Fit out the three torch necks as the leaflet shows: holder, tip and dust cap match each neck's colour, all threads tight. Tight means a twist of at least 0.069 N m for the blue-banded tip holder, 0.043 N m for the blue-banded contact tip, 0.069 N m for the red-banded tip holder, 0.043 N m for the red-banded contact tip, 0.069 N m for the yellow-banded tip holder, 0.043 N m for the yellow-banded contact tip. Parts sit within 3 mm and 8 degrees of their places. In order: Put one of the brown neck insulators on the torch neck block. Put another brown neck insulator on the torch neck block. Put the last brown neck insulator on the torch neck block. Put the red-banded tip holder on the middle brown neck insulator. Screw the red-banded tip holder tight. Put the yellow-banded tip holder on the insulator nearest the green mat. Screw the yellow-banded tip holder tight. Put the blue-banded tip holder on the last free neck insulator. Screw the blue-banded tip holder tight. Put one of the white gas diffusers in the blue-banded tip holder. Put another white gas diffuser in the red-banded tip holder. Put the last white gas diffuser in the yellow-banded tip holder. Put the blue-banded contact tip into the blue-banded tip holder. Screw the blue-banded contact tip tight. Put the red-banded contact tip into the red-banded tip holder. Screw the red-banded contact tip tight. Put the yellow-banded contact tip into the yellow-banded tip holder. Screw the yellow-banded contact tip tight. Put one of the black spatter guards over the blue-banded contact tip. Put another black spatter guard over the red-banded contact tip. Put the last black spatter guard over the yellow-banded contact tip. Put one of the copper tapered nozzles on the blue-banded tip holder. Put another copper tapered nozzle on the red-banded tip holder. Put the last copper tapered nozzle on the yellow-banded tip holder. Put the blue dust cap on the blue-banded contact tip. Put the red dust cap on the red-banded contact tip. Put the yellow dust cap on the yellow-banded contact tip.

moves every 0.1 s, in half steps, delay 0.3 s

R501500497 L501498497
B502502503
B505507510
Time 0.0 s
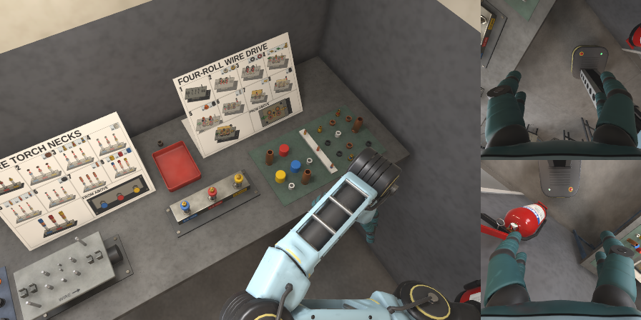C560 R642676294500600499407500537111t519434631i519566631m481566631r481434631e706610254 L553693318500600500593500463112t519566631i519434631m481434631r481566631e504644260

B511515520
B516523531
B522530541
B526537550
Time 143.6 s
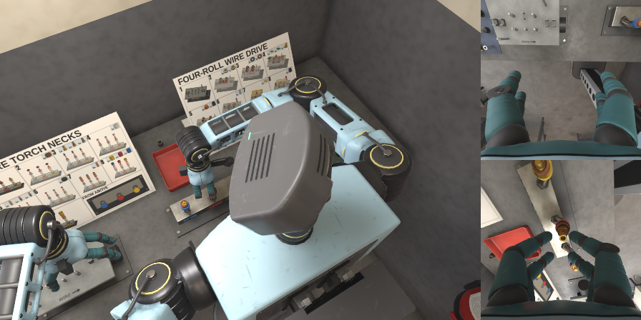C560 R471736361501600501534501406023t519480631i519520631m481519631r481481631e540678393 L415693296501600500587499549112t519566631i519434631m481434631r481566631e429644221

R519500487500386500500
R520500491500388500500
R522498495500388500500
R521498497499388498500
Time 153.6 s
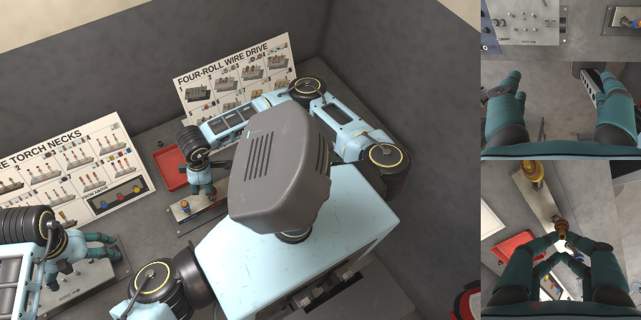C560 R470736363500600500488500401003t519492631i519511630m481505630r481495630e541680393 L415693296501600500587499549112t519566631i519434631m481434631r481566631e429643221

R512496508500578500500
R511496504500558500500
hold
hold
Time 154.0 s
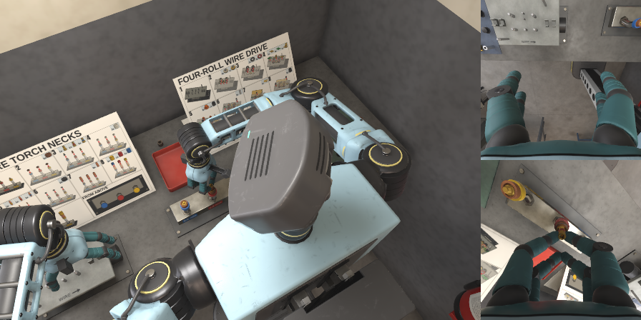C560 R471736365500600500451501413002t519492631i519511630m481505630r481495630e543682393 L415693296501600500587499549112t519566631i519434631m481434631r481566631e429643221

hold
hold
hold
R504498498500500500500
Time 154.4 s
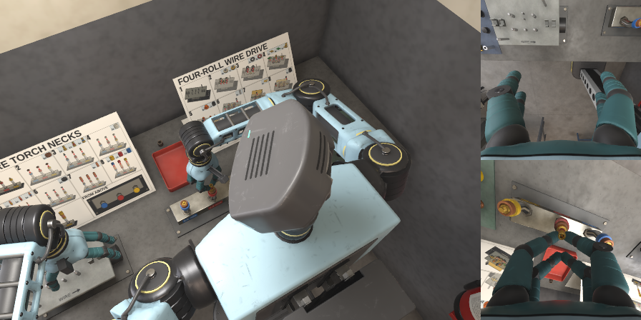C560 R472736366501600501435501424002t519492631i519511630m481505630r481495630e543682393 L415693296501600500587499549112t519566631i519434631m481434631r481566631e429643221

hold
hold
hold
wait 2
R504498498
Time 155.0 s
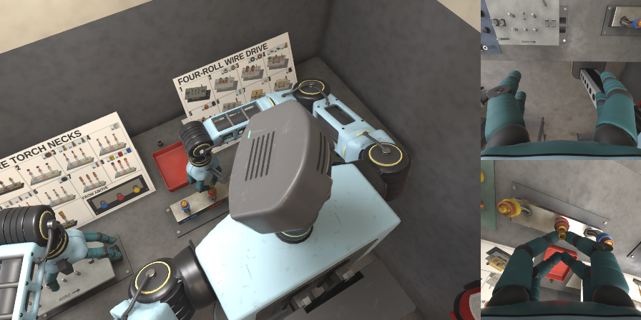C560 R472736366501600501435501424002t519492631i519511630m481505630r481495630e543682393 L415693296501600500587499549112t519566631i519434631m481434631r481566631e429643221

hold
Rt500511494i499483491m500484491r500516491
Rt500503499i500495498m500495498r500505498
Rt500499500i500501500m500501500r500499500
Rt500497500i500503500m500503500r500497500
Rt500494500i500505500m500506500r500494500
Rt500489500i500511500m500511500r500489500
Rt500490500r500489501
Rt500494500i500504501m500508501
Rt500499500i500499500
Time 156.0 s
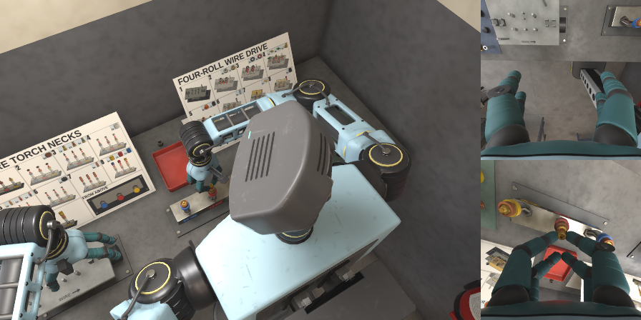C560 R472736366501600501435501424011t519487631i519515631m481510630r481491630e543682393 L415693296501600500587499549112t519566631i519434631m481434631r481566631e429643221

Ri500497500r500498500
Rm500501500
hold
hold
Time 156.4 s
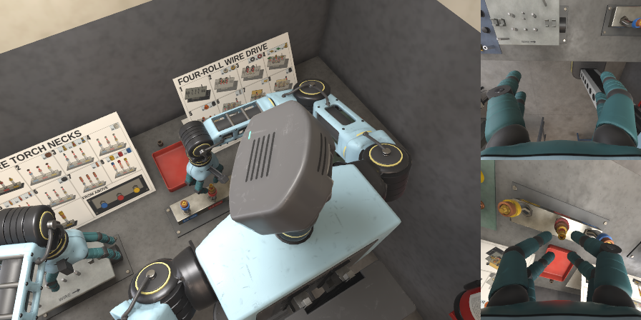C560 R472736366501600501435501424024t519480631i519521631m481519631r481481631e543682393 L415693296501600500587499549112t519566631i519434631m481434631r481566631e429643221

hold
hold
R503500501
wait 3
R502498495500482500500
R502496490500462500500
R498496486500432500500
R497498484500410500500
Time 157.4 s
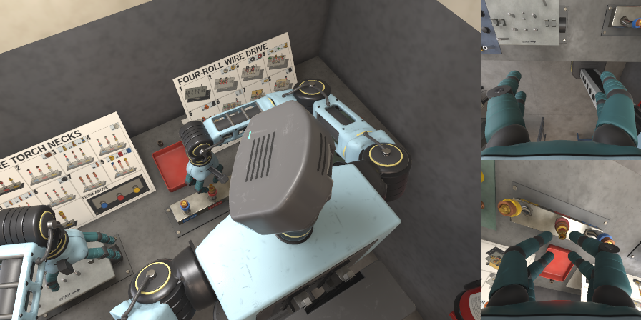C560 R472736366501600501436501423023t519480631i519520631m481519631r481481631e543682393 L415693296501600500587499549112t519566631i519434631m481434631r481566631e429643221

R495498483500394500500
R496498482500388500500
R501500482499386498500
R505500481499384498500
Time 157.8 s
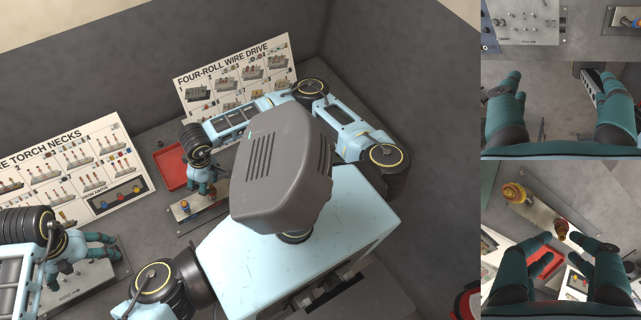C560 R471736364500600501474501403023t519480631i519520631m481519631r481481631e541681393 L415693296501600500587499549112t519566631i519434631m481434631r481566631e429643221

R507498482500384500500
R509498481498384501500
R514498483498386501500
R515498485500386500500
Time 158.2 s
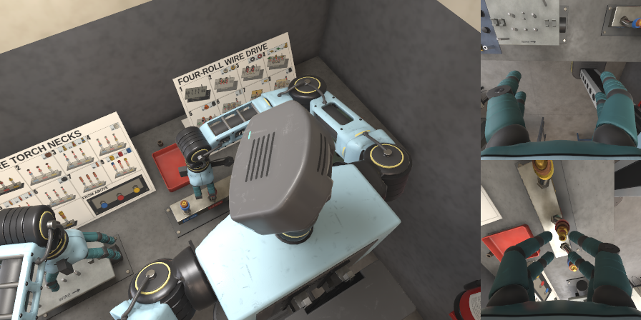C560 R471736361501600501537501407023t519480631i519520631m481519631r481481631e540679393 L415693296501600500587499549112t519566631i519434631m481434631r481566631e429643221

R519498487500384500500
R519498489500384500500
R520500491500384500500
R522500495500386500500
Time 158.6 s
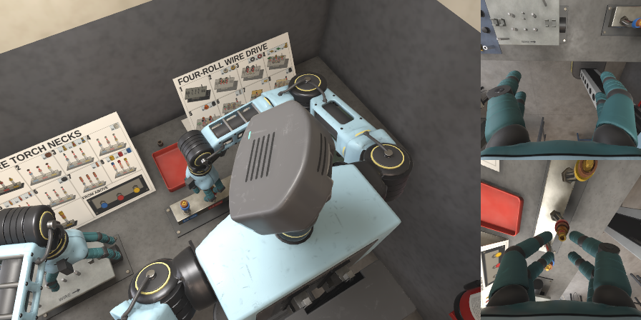C560 R472736358500600501585500448023t519480631i519520631m481519631r481481631e540677394 L415693296501600500587499549112t519566631i519434631m481434631r481566631e429643221

R521500497500386500500
R522500501500386500500
R521498504500384500500
R521498508500384500500
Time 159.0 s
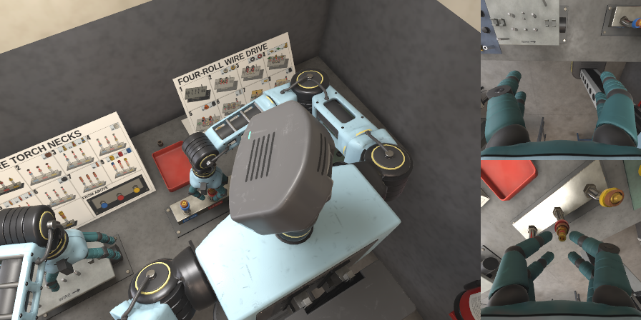C560 R475736357500600501600500509023t519480631i519520631m481519631r481481631e542675395 L415693296501600500587499549112t519566631i519434631m481434631r481566631e429643221

R519498509499384498500
R516500511499386498500
R515500513500386500500
R512500517500386500500
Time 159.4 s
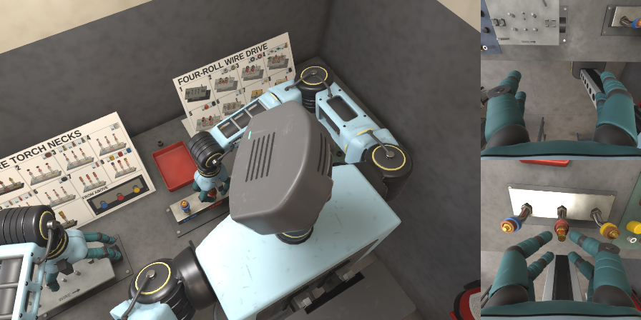C560 R478736358499600500574500567023t519480631i519520631m481519631r481481631e544673396 L415693296501600500587499549112t519566631i519434631m481434631r481566631e429643221

R510500517500384500500
R506500519500384500500
R502500519500384500500
R499498518500386500500
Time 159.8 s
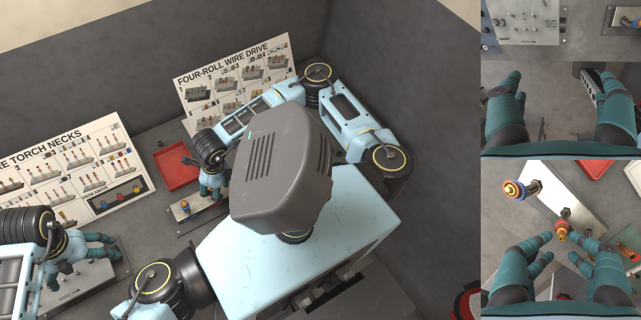C560 R480736361500600500519500598023t519480631i519520631m481519631r481481631e546671397 L415693296501600500587499549112t519566631i519434631m481434631r481566631e429643221

R496498517500386500500
R494498516500386500500
R491498515500384500500
R490498513500384500500
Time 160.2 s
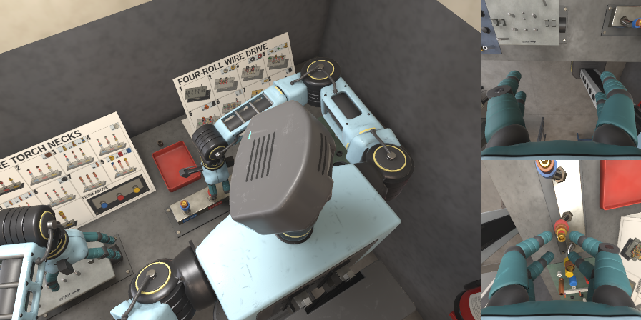C560 R480736364500600500457500590023t519480631i519520631m481519631r481481631e547669398 L415693296501600500587499549112t519566631i519434631m481434631r481566631e429643221

R488498512500384500500
R486498508500388500500
R487498506500402500500
R490498502500422500500
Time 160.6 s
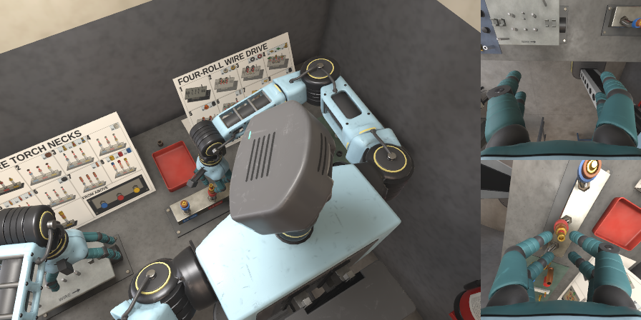C560 R478736366500600500408500539023t519480631i519520631m481519631r481481631e547668397 L415693296501600500587499549112t519566631i519434631m481434631r481566631e429643221

R496500500500452500500
R500500500500476500500
hold
hold
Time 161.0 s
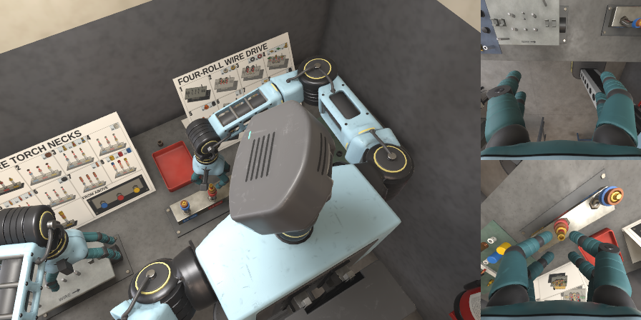C560 R476736367501600500400501500023t519480631i519520631m481519631r481481631e545668397 L415693296501600500587499549112t519566631i519434631m481434631r481566631e429643221

R502498499
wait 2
R504500498
Rt500505500i500495500m500495500r500505500
hold
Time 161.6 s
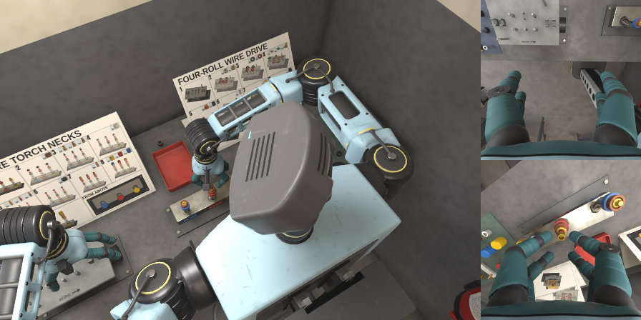C560 R476736367501600500400501497023t519480631i519520631m481519631r481481631e545668397 L415693296501600500587499549112t519566631i519434631m481434631r481566631e429643221

Rt500505500i500495500m500495500r500505500
Rt500505500i500495500m500495500r500505500
Rt500505500i500495500m500495500r500505500
Rt500505500i500495500m500495500r500505500
Rt500505500i500501500m500495500r500505500
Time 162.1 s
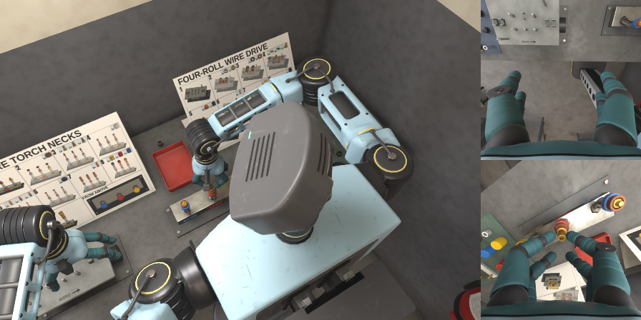C560 R476736367501600500400501497011t519487631i519514631m481513631r481487631e545668397 L415693296501600500587499549112t519566631i519434631m481434631r481566631e429643221

Rt500500499i500501500m500495500r500505500
Rt500500499m500495500r500505500
Rt500504498i500494498m500497498r500504498
Rt500511496i500484494m500488494r500512494
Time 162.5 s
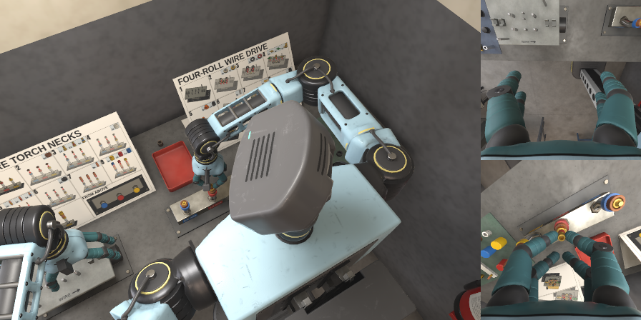C560 R476736367501600500400501497008t519490632i519514632m481508631r481492631e545668397 L415693296501600500587499549112t519566631i519434631m481434631r481566631e429643221

Rt500517493i500476488m500480488r500520488
Rt500518491i500474486m500477486r500522486
hold
Rm500479487
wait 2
